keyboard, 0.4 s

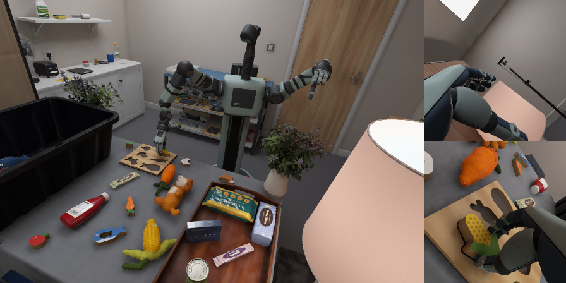R -224 716 1061, 3 100 0, -24 0 -97, 34, tips 12 14 105, 21 58 105, 5 64 105, -9 36 47. L 407 220 814, -34 66 -67, 29 75 59, 81, tips 13 10 103, 18 -89 104, 3 -89 105, -11 -90 102. Base. Camera 758, 5 51 86, 100 -9 0

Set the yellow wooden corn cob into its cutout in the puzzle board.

R> f6 s1 x15 thumb 2 0 0 ring 0 2 -2
